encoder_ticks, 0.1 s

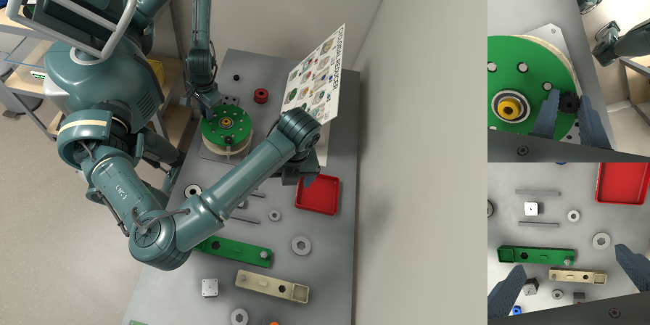R joints 118 56 -97 90 -74 106 -53, 464 -322 263, -1 0 -100, 100 -2 -1, 110. L joints 129 12 -115 124 117 -59 137, 284 12 129, 0 0 -100, -65 76 0, 24. Torso joints 372. Base. Camera 330 -622 883, 7 50 -86, 100 -8 3
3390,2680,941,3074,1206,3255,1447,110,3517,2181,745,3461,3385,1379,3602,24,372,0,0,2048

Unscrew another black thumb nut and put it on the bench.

3389,2681,940,3074,1206,3254,1447,110,3556,2161,714,3459,3422,1417,3803,39,373,0,0,2048
